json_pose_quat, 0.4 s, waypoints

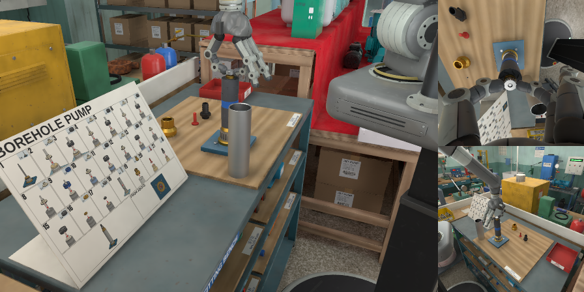R 479 145 252, -2 0 -100, -96 -26 2, 20, tips 0 -25 158, 30 105 172, 0 19 160, -30 95 176. Base. Camera -238 860 546, 65 -60 -47, -68 -73 0
{"arm": {"position": [0.479, 0.145, 0.252], "rotation": [0.008, 0.795, -0.606, -0.007], "gripper": 0.020, "thumb": [0.000, -0.025, 0.158], "index": [0.030, 0.105, 0.172], "middle": [0.000, 0.019, 0.160], "ring": [-0.030, 0.095, 0.176]}, "base": [0.000, 0.000, 0.000]}

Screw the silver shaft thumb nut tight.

{"arm": {"position": [0.479, 0.146, 0.252], "rotation": [0.009, 0.824, -0.566, -0.006], "gripper": 0.029, "thumb": [0.000, -0.030, 0.158], "index": [0.030, 0.099, 0.176], "middle": [0.000, 0.024, 0.160], "ring": [-0.030, 0.094, 0.176]}}
